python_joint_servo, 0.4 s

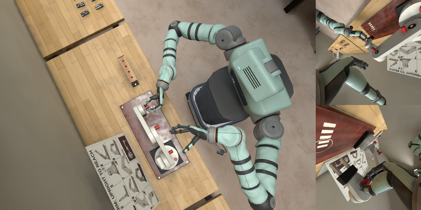R joints 50 51 -36 122 24 -28 -38, 588 -64 957, 98 18 1, -18 98 0, 11, tips 13 27 105, 18 52 105, 4 49 105. L joints 109 79 -48 134 86 -83 -25, 517 135 1176, 99 15 0, -13 84 53, 81, tips 13 11 103, 18 -89 104, 3 -90 105. Torso joints 141. Base. Camera 591 94 2055, -5 -14 -99, -94 34 0
right.servo_j([0.881, 0.896, -0.626, 2.130, 0.420, -0.485, -0.662])
right.gripper.move(0.011)
right.move_thumb(0.013, 0.027, 0.105)
right.move_index(0.018, 0.052, 0.105)
right.move_middle(0.004, 0.049, 0.105)
left.servo_j([1.899, 1.381, -0.843, 2.334, 1.508, -1.444, -0.433])
left.gripper.move(0.081)
left.move_thumb(0.013, 0.011, 0.103)
left.move_index(0.018, -0.089, 0.104)
left.move_middle(0.003, -0.090, 0.105)
torso.move(0.141)
base.move(0.000, 0.000, 0.000)

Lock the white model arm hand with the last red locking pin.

right.servo_j([0.891, 0.891, -0.632, 2.114, 0.421, -0.477, -0.665])
right.gripper.move(0.000)
right.move_thumb(0.013, 0.030, 0.104)
right.move_index(0.018, 0.050, 0.104)
